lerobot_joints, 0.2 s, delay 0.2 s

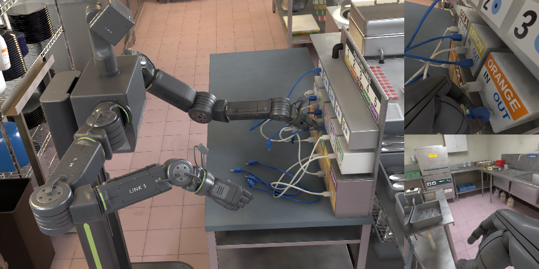R joints 94 106 -94 134 58 -42 97, 446 -364 361, 45 54 -71, 77 -64 0, 15, tips 12 20 105, 13 59 106, 5 36 62, -8 33 55, -18 32 50. L joints 46 4 -26 60 -17 -72 137, 733 177 194, 77 -22 -60, -3 -95 31, 4, tips 14 -28 104, 13 -51 106, 6 -38 52, -9 -36 47, -18 -36 42. Torso joints 813. Base. Camera 439 -1301 1178, -8 83 -55, 100 3 -9
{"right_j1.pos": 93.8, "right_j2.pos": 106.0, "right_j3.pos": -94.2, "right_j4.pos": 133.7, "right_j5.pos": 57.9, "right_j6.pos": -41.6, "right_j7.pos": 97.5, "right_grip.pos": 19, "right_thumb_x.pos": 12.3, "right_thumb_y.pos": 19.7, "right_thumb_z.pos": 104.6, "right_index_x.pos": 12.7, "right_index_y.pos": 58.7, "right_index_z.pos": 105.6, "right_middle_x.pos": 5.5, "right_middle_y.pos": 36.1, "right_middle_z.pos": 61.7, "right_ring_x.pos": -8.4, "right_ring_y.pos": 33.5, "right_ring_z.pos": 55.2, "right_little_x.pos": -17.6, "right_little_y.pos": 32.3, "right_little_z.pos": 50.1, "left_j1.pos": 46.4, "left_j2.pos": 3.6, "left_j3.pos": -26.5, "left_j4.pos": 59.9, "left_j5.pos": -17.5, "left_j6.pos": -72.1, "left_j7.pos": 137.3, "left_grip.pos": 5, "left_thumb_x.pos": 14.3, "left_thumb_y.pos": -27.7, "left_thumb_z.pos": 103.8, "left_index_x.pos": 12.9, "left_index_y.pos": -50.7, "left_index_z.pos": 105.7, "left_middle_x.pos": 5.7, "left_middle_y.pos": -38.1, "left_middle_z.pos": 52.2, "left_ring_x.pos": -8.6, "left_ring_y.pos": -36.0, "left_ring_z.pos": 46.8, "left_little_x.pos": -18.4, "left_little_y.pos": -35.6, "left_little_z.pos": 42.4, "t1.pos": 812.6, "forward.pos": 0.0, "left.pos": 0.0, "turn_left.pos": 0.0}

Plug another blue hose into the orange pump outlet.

{"right_j1.pos": 93.8, "right_j2.pos": 105.9, "right_j3.pos": -94.3, "right_j4.pos": 133.6, "right_j5.pos": 57.9, "right_j6.pos": -41.5, "right_j7.pos": 97.5, "right_grip.pos": 18, "right_thumb_x.pos": 12.5, "right_thumb_y.pos": 20.2, "right_thumb_z.pos": 104.8, "right_index_x.pos": 12.7, "right_index_y.pos": 58.2, "right_index_z.pos": 105.5, "right_middle_x.pos": 5.4, "right_middle_y.pos": 36.4, "right_middle_z.pos": 62.3, "right_ring_x.pos": -8.4, "right_ring_y.pos": 33.5, "right_ring_z.pos": 55.3, "right_little_x.pos": -17.5, "right_little_y.pos": 32.3, "right_little_z.pos": 50.2, "left_j1.pos": 47.3, "left_j2.pos": 3.1, "left_j3.pos": -26.5, "left_j4.pos": 58.1, "left_j5.pos": -17.5, "left_j6.pos": -71.2, "left_j7.pos": 137.5, "left_grip.pos": 0, "left_thumb_x.pos": 16.9, "left_thumb_y.pos": -54.1, "left_thumb_z.pos": 92.0, "left_index_x.pos": 19.1, "left_index_y.pos": -22.1, "left_index_z.pos": 91.4, "left_middle_x.pos": 5.7, "left_middle_y.pos": -38.1, "left_middle_z.pos": 52.2, "left_ring_x.pos": -9.0, "left_ring_y.pos": -35.4, "left_ring_z.pos": 46.6, "left_little_x.pos": -18.1, "left_little_y.pos": -35.6, "left_little_z.pos": 42.3, "t1.pos": 812.6, "forward.pos": 0.0, "left.pos": -0.2, "turn_left.pos": 0.0}
